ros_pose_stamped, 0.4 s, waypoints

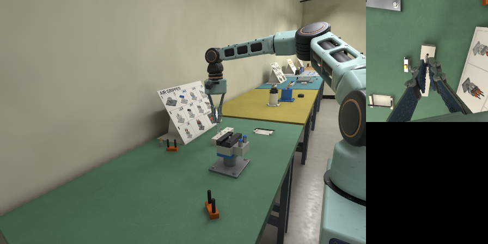R 530 -310 128, 0 0 -100, 93 38 0, 8. Base. Camera 115 488 400, 58 -76 -30, -80 -59 -8
pose: {position: {x: 0.5299, y: -0.3102, z: 0.1281}, orientation: {x: 0.557, y: 0.830, z: -0.001, w: 0.001}}
gripper: {position: 0.0076}
base: {forward: 0.0000, left: 0.0000, turn_left: 0.000}

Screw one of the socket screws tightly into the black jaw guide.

pose: {position: {x: 0.4486, y: -0.2055, z: 0.2066}, orientation: {x: 0.490, y: 0.872, z: 0.000, w: -0.001}}
gripper: {position: 0.0000}
base: {forward: 0.0001, left: 0.0000, turn_left: 0.000}
